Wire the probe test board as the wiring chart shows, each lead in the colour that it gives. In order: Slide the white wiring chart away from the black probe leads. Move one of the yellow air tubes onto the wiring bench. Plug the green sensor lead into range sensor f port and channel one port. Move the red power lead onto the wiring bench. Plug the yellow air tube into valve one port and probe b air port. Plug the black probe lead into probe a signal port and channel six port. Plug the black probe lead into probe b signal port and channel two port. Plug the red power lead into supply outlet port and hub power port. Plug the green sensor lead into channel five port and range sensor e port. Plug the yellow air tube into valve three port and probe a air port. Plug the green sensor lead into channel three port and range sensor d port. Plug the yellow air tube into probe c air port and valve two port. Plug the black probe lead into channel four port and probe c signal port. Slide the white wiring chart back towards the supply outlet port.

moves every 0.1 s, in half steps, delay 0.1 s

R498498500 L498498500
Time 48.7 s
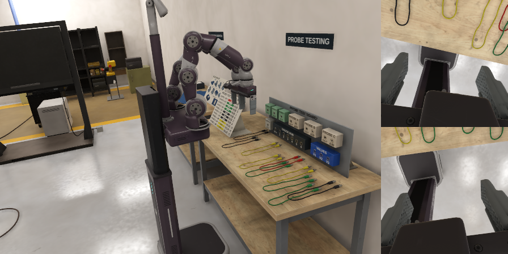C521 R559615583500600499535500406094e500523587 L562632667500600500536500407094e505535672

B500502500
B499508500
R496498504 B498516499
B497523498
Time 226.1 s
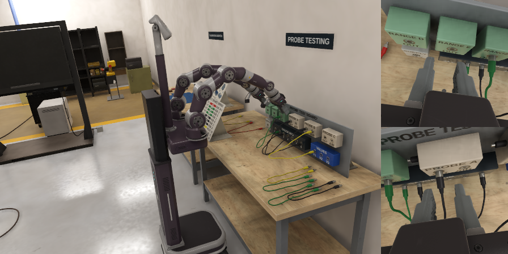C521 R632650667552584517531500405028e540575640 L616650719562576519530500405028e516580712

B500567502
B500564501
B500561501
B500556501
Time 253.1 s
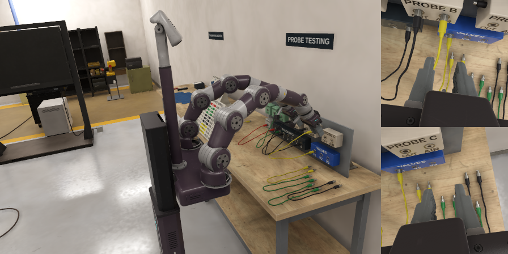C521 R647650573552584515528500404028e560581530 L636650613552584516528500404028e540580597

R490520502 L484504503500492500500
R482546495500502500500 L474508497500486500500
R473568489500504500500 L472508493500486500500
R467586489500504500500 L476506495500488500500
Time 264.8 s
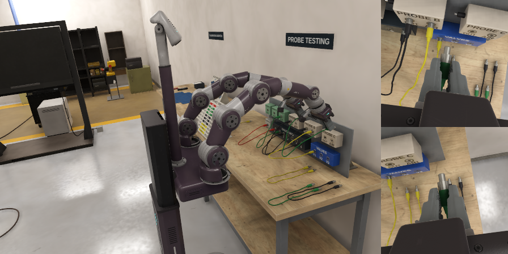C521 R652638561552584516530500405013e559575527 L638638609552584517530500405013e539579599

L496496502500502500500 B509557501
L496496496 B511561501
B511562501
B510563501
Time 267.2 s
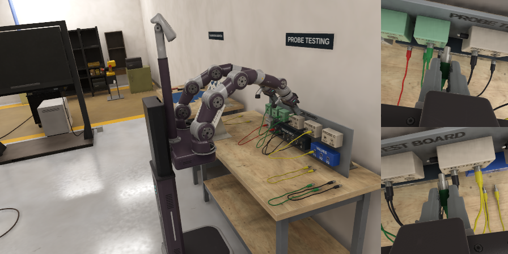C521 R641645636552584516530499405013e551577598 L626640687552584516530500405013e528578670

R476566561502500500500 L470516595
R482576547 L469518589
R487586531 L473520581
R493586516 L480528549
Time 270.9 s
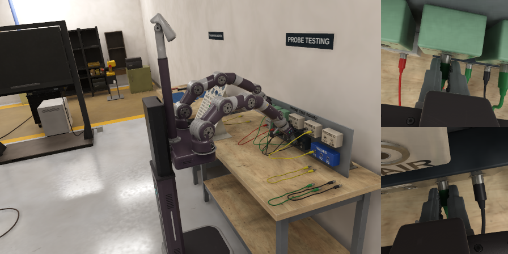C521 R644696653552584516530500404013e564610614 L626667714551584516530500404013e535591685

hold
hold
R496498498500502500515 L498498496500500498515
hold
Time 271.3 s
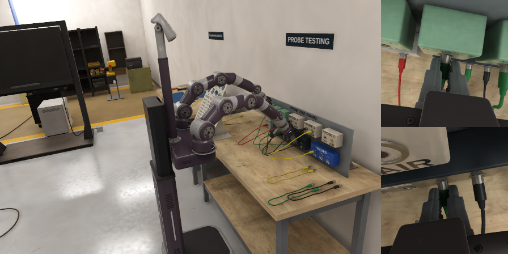C521 R644696653552584516530500404013e564610613 L626667714552584516530500405013e535591685

R498498498
hold
R494490496 L492488498
R484472495 L484470495
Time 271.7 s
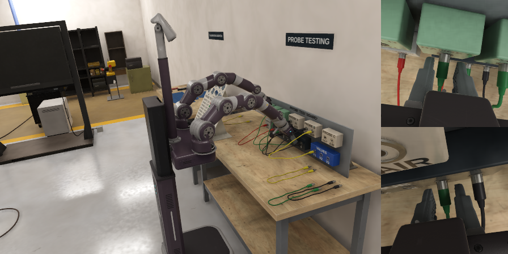C521 R644696653552584516529500404028e563610614 L625667714552584516530500404028e534591685

R478450493 L476450491
R478430491 L470434489
R480418491 L472436491
R484412493 L482450493
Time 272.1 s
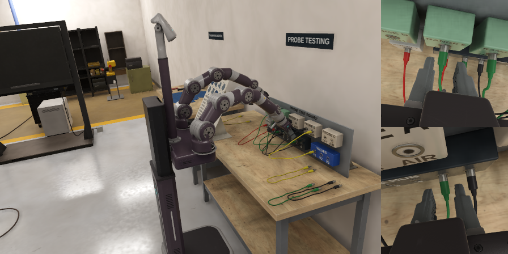C521 R640684651553583516529500404028e560601612 L620656712553584516530500404028e529583683

R486408493 L490468496
R484408493 L496486498
R488410494
R494414496
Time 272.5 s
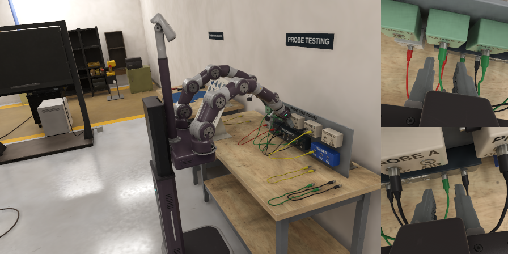C521 R636665650553583516529500404028e554587608 L619650712552584516530500404028e526579682

R498428498500498502500
R502446500
R504468502
R502486500
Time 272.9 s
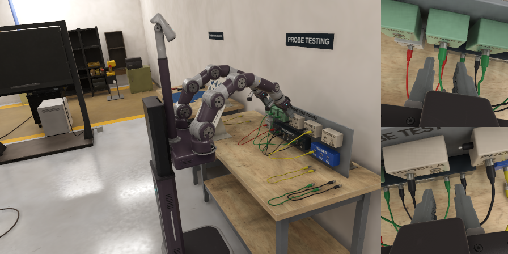C521 R637651650552584516530500405028e550581606 L619650712552584516530500404028e526579682

hold
hold
hold
B500494500
B501484500
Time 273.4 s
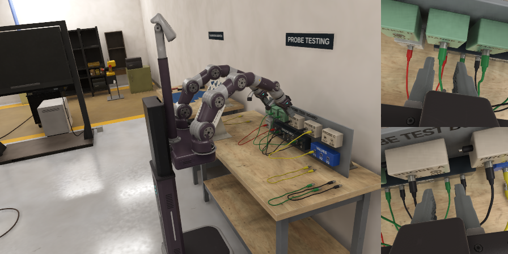C521 R637650650552584516530500405028e551581606 L619650712552584516530500404028e526579682

B502472500
B503462500
B504453500
B505445500
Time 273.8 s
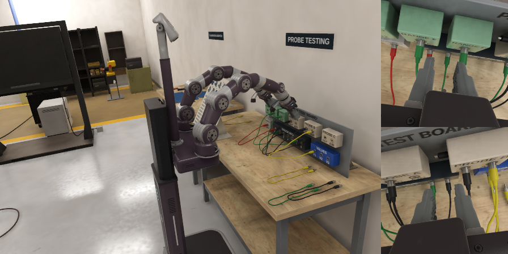C521 R642650637552584516530500404028e555581595 L624650699552584516530499404028e530579672

B505440501
B505437501
B505436500
B505437500
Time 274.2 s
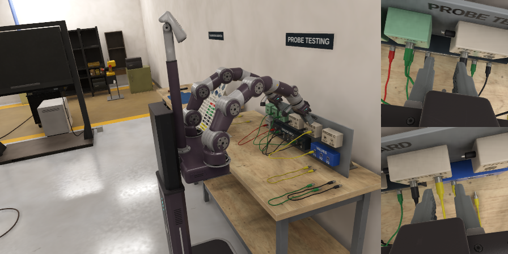C521 R652650612552584516530500405028e564581571 L634651674552584516530500405028e539579648

B504440500
B504445500
B504453500
B503462500
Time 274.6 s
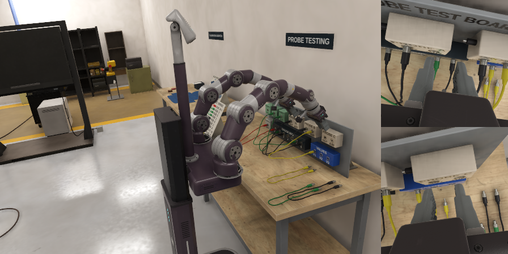C521 R662650587552584517530500405028e574581547 L643650649552584516530500405028e549579623

B502473500
B501483500
hold
hold
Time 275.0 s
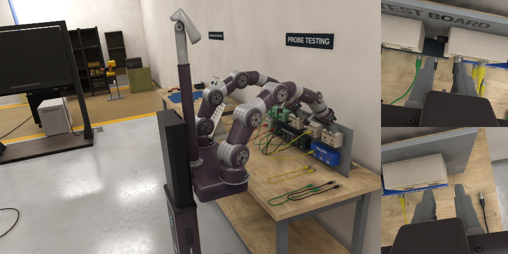C521 R666650578552584517530500405028e579581535 L647650639552584516530500405028e554579611

hold
hold
hold
hold
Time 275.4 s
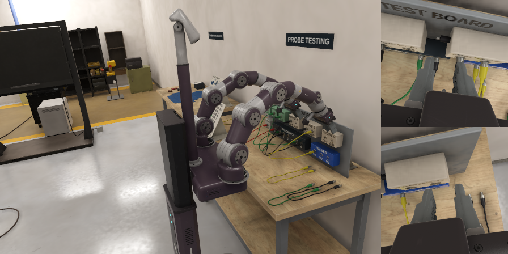C521 R665650579552584516530500405028e579581535 L647651640552584516530500405028e554579611

hold
hold
R484520503 L489502480500494500500
R470544505 L481506461500488500500
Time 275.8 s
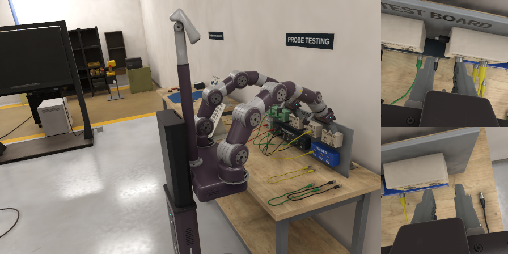C521 R665651579552584516530500405028e579581535 L647651640552584516531500405028e554579611

R460564508500502500500 L480506455500488500500
R452580510 L483506463500490500500
R450592514 L489504478500494500500
R453594516
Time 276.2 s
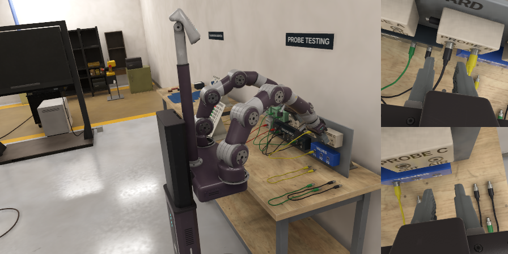C521 R656667581552584516529500404028e577583537 L643652631551584521538500408028e551576606

R457596518500502500500
R463598517
R465596515
R466588513
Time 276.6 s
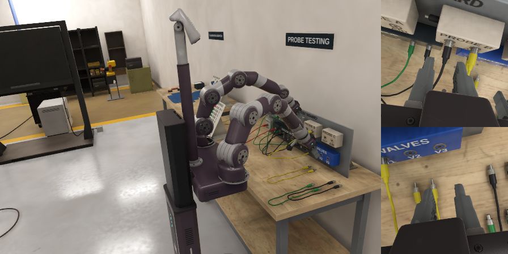C521 R647689585552584515528500404028e576594542 L643653631550584521539499408028e551576605

R474566511
R480546507
R488522502
R496504500
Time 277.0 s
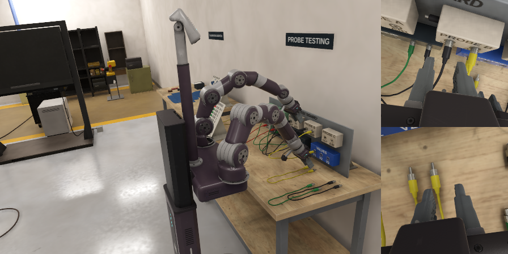C521 R642703587552584515528500404028e575606545 L643653631550584521539499408028e551576605

R500498498500500498500
hold
hold
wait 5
R496498508
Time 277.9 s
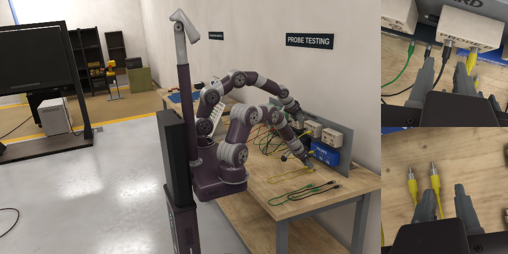C521 R642703587552584515528500404028e574607545 L643653631550584521539499408028e551576605

R493498518502498500500
R493498518
R495498516
R496498508500498500500
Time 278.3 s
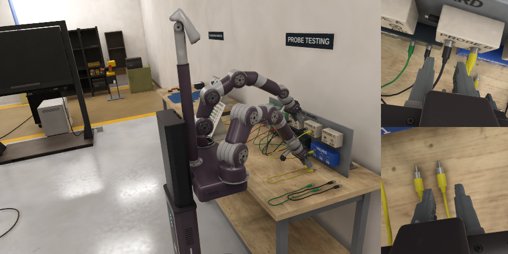C521 R642703590552584516529500404028e574608546 L643653631550584521539499408028e551576605

hold
R498498498
hold
R500500498
R514510495
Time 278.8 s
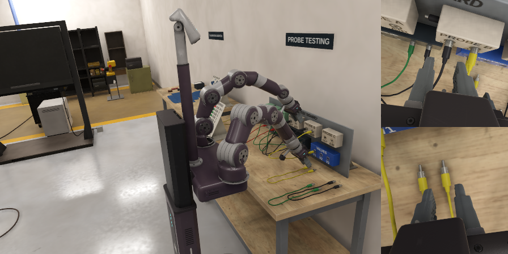C521 R641703591552584516530500405028e574608547 L643653631550584521539499408028e551576605

R526520495
R524526503
R518530511500500500500
R514528511
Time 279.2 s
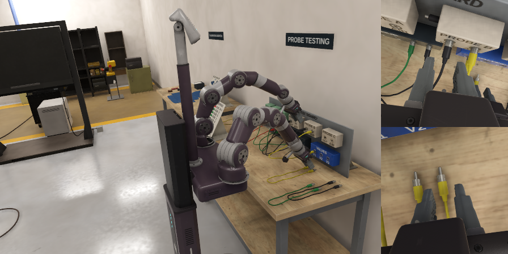C521 R646708591552584516530500404028e578612548 L643653631550584521539499408028e551576605

R510524506
R506516502
R500512498
R500508498
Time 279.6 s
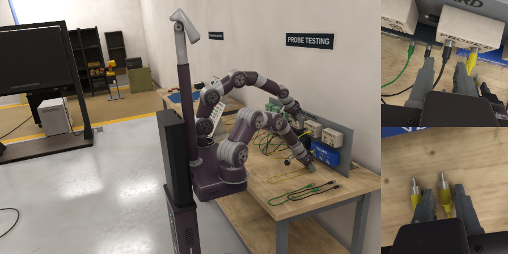C521 R649713593552584516529500404028e580618550 L643653631550584521539499408028e551576605

R498506498
R498504498
R498502500
R498500500
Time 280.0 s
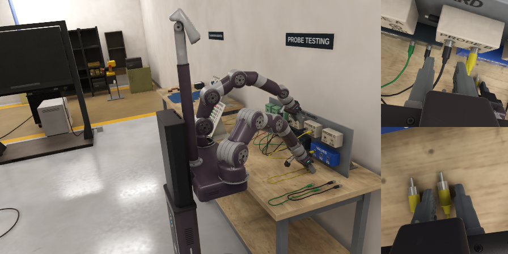C521 R649715593552584516530500404028e580620550 L643653631550584521539499408028e551576605

R498500498500500500472
hold
hold
hold
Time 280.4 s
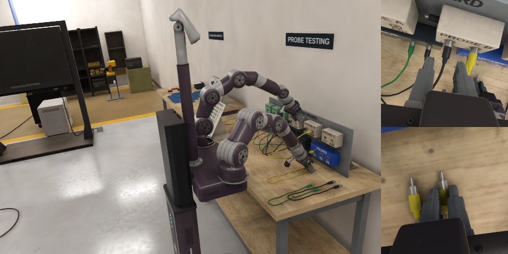C521 R649715593552584516529500404013e580620550 L643653631550584521539499408028e551576605

R500488498
R500466498
R501448486 L496504488502498500500
R507446464500502500500 L491514472502496500500
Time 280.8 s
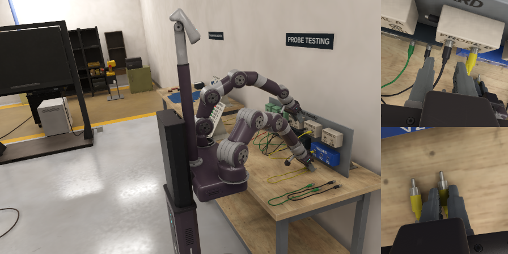C521 R649712593552584516530500404013e580617549 L643653631550584521539499408028e551576605

R514450437500508500500 L488526450500494500500
R517456413500518500500 L485542432500494500500
R518460399500524502500 L483550423500492500500
R518462395498526502500 L483550419500492500500
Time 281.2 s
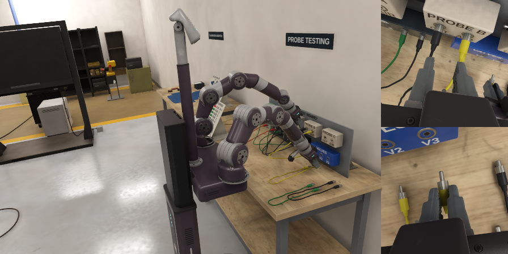C521 R651701581553584513523501403013e579607542 L641659622549584523542500409028e551578600

R516462395498526500500 L481552419500492500500
R514460397498526500500 L481552421500490500500
R514460397498526500500 L483556425500490500500
R516464401498524500500 L483564433500492500500
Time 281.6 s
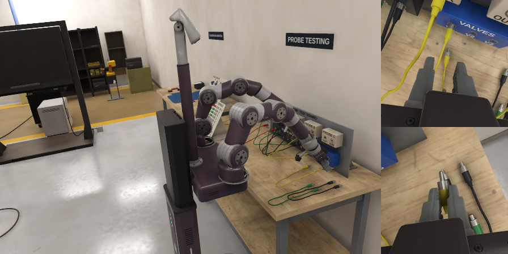C521 R655693558554584503505501400013e579599532 L638671604548584527549501413028e552584591

R513470415498522500500 L488574452
R508476440498516500500 L493582480498498500500
R505484464498510500500 L496574496498498500500
L498554502
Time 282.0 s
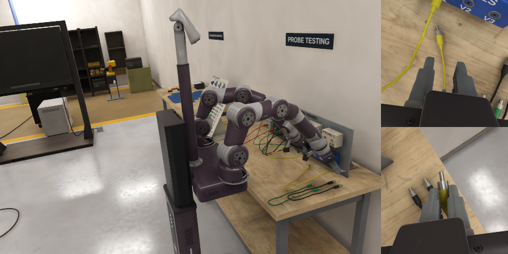C521 R658687541554584495490501401013e578593524 L635687593546584529553501415028e556594585

L498530502
hold
L496500500
hold
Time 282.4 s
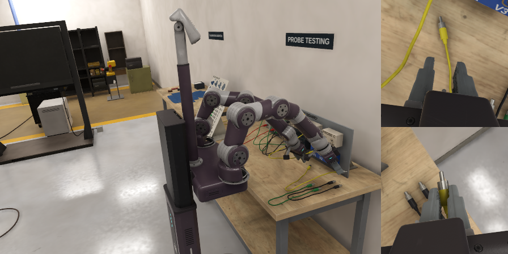C521 R659686539554584493487500401013e578593524 L635696593546584529553501415028e558600585

hold
R498498500 L498498502500498500500
hold
hold
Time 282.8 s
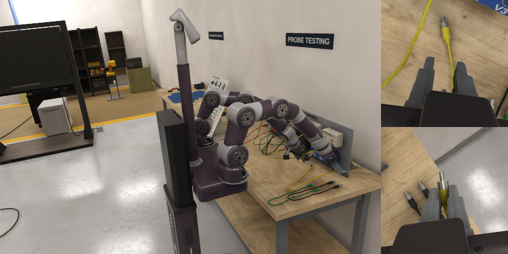C521 R659686539554584493488500401013e578593524 L635695593546584529553501415028e558600585

hold
hold
hold
hold
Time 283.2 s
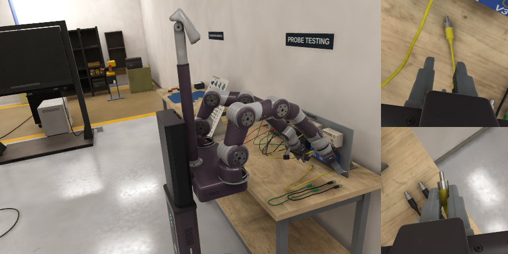C521 R659686539554584493488500401013e578593524 L635695593546584530553501415028e558600585

hold
hold
hold
hold
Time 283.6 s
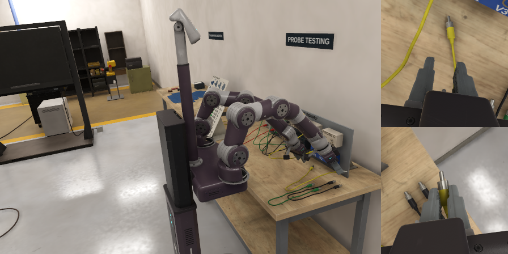C521 R659686539554584493488500401013e578593524 L635695593546584530553501415028e558600585

hold
L500500500
L510510506500494500500
L522518511500486500500
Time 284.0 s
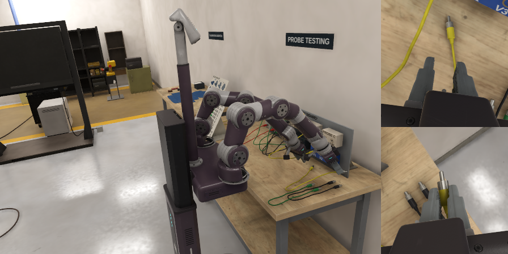C521 R659686539554584493488500401013e578593524 L636696593546584530553501415028e558600585

L531526515500480498500
L537528515500478498500
L539528515500478498500
L539530515500478498500
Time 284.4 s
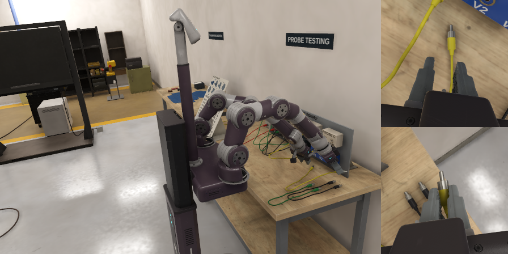C521 R659686539554584493488500401013e578593524 L642701596541584535565501424028e565609584

L539532517500478498500
L535534517500482498500
L523532517500490498500
L509528518500496498500
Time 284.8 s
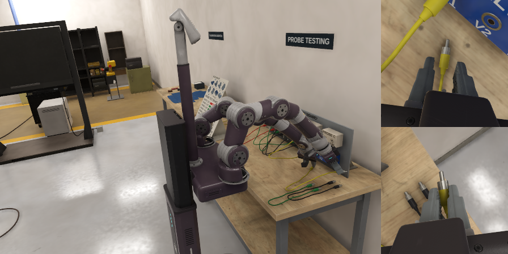C521 R659686539554584493488500401013e578593524 L651709600535584542576501435028e573623584

L502518512
L498510504
L498508502
L498506500
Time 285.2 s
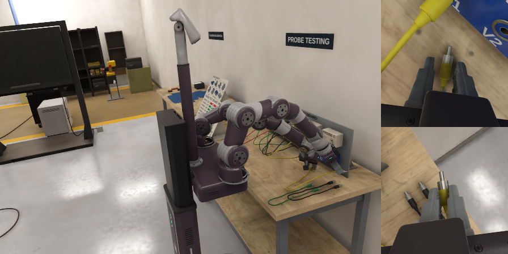C521 R659686539554584493488500401013e578593524 L652714602534584542577500436028e574628585

L498504500
L498504500
hold
hold
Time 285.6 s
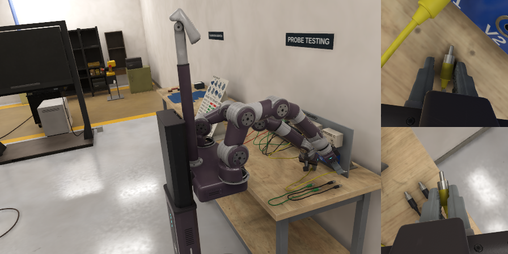C521 R659686539554584493488500401013e578593524 L653715602535584542577500436028e574629585

R498498502
L498500502500500500472
hold
hold
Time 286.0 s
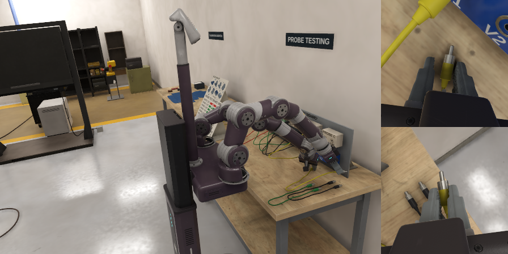C521 R659686539554584493488500401013e578593524 L653715602535584542577500436020e574629585

L496500500
L494488500
L490466498
R500486502500496500500 L490438496500502500500
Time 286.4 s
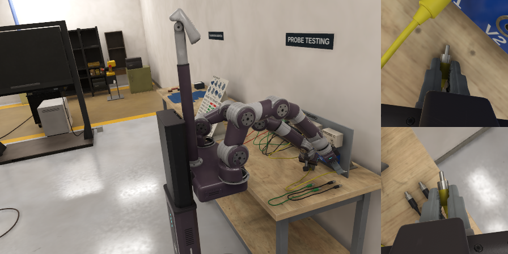C521 R659686539554584493488500401013e578593524 L652715602535584542577500436013e574628585

R508466504500490500500 L490418496500508500500
R516444507500484500500 L494406498500516500500
R525424513500478500500 L498398498500524500500
R529412517500474500500 L500392500500530502500
